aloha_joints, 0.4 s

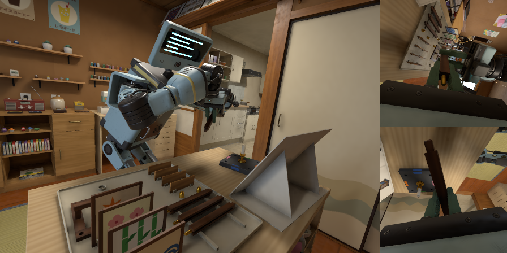R joints 109 49 -53 111 105 -96 -27, 470 -179 247, -1 43 -90, -100 -1 0, 17. L joints 107 21 -64 106 91 -49 -100, 468 -120 278, 2 -90 -43, 0 -43 90, 18. Torso joints 330. Base. Camera 659 -931 360, -35 92 -19, 92 37 9
[1.870, 0.358, -1.120, 1.857, 1.587, -0.858, -1.749, 0.16, 1.910, 0.852, -0.920, 1.946, 1.825, -1.683, -0.463, 0.16, 0.330, 0.000, 0.000, 0.000]

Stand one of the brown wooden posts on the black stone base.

[1.870, 0.358, -1.120, 1.857, 1.586, -0.857, -1.749, 0.00, 1.910, 0.852, -0.920, 1.946, 1.824, -1.683, -0.463, 0.33, 0.330, 0.000, 0.000, 0.000]
